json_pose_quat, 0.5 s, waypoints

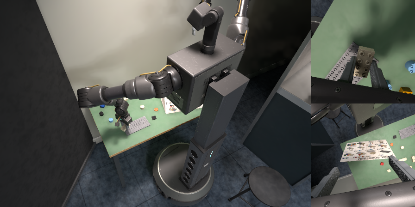R 266 -216 1377, -21 6 -98, 29 96 0, 110. L 332 349 804, 0 0 -100, 95 31 0, 30. Base. Camera -454 694 2022, 51 -40 -76, -61 -80 1
{"right": {"position": [0.266, -0.216, 1.377], "rotation": [0.108, -0.146, -0.983, -0.016], "gripper": 0.110}, "left": {"position": [0.332, 0.349, 0.804], "rotation": [0.001, 0.586, 0.811, 0.001], "gripper": 0.030}, "base": [0.000, 0.000, 0.000]}

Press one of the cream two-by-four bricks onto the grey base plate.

{"left": {"position": [0.320, 0.332, 0.790], "rotation": [-0.001, 0.741, 0.672, -0.001], "gripper": 0.001}}
